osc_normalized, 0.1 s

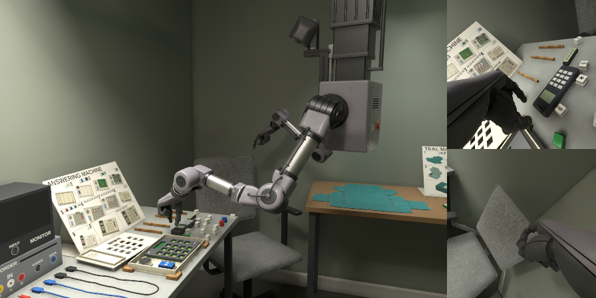R 592 -425 258, 0 0 -100, 100 0 0, 0, tips 33 78 94, 26 110 121, 5 40 64, -11 37 59, -27 36 54. L 567 424 68, 3 -1 -100, -99 14 -3, 17, tips 15 -23 124, 22 -66 126, 5 -44 74, -11 -39 66, -27 -38 59. Base. Camera -324 1389 543, 55 -82 -14, -83 -55 -1

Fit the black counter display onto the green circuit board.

[0.000, 0.000, 0.000, 0.000, 0.000, 0.000, 1.00, 0.000, 0.000, 0.000, 0.000, 0.000, 0.000, 0.000, 0.000, 0.000, 0.000, 0.000, 0.000, 0.000, 0.000, 0.000, 0.036, -0.043, 0.000, 0.012, -0.003, 0.112, 0.90, 0.006, -0.045, -0.005, -0.005, 0.038, -0.008, 0.000, 0.000, -0.019, 0.000, -0.008, -0.013, 0.000, 0.000, -0.012, 0.000, 0.000, 0.000]
